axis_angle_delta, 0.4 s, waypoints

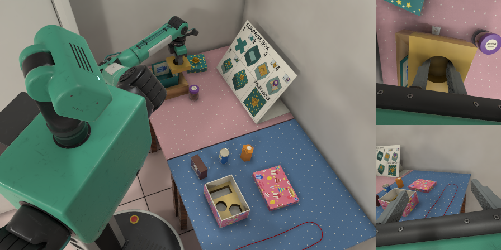R 487 -71 1025, 36 93 -7, 93 -35 7, 110. L -86 804 912, -1 1 -100, 70 -71 -1, 29. Base. Camera 450 -273 2010, -25 55 -80, 91 41 0

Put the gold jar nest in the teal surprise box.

right position: 0.0 0.0 0.0
left position: -5.6 -3.7 -0.2; rotation: -0.83 -0.06 0.55 0.4; gripper: 3.4
base: 0.0 0.0 0.0
